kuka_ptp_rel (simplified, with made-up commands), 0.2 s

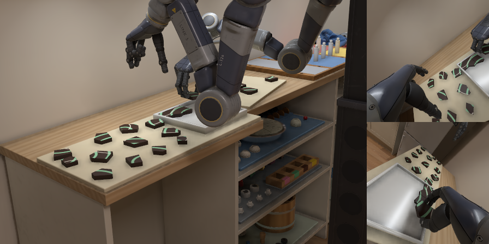R joints 5 33 -21 73 48 -89 -67, 494 -27 77, 0 3 -100, 5 100 3, 39, tips 15 20 124, 24 74 126, 7 74 126, -10 43 56, -22 42 51. L joints 26 21 -13 132 13 -115 -3, 398 248 233, 0 0 -100, -100 0 0, 96, tips 15 12 123, 23 -106 124, 6 -106 125, -10 -40 66, -21 -39 60. Torso joints 695. Base. Camera -543 1140 532, 64 -69 -34, -74 -67 -4

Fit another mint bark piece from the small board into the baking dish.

R: PTP_REL {A1 -0.62, A2 0.28, A3 -0.47, A4 -3.48, A5 0.55, A6 1.25, A7 -3.58}
R: GRIP(24.0)
